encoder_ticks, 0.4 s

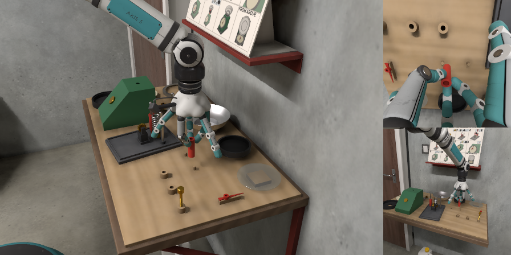R joints 35 72 53 0 54 -62, 634 -407 104, 0 0 -100, 89 45 0, 13, tips 0 -15 146, 100 -32 139, 8 11 146, -9 12 146, -100 -32 140. Torso joints 861. Base. Camera 205 -1087 604, 46 73 -50, 84 -54 -1
2450,2869,2654,2047,2665,1345,13,0,-15,146,100,-32,139,8,11,146,-9,12,146,-100,-32,140,861,0,0,2048

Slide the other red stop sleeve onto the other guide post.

2400,2718,2834,2045,2643,1568,0,0,-5,140,90,-29,145,4,4,142,-3,5,142,-93,-30,143,861,0,0,2048
